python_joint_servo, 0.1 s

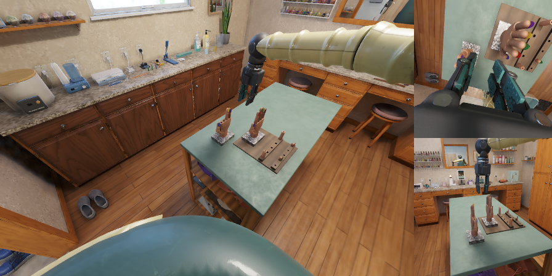R joints 116 -9 68 68 -54 -75 -106, 744 329 286, 1 6 -100, -11 -99 -6, 34. Torso joints 655. Base. Camera 112 52 685, 54 45 -71, 64 -77 0
arm.servo_j([2.030, -0.150, 1.179, 1.184, -0.947, -1.303, -1.855])
arm.gripper.move(0.034)
torso.move(0.655)
base.move(0.000, 0.000, 0.000)

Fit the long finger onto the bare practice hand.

arm.servo_j([2.024, -0.068, 1.158, 1.195, -0.960, -1.323, -1.927])
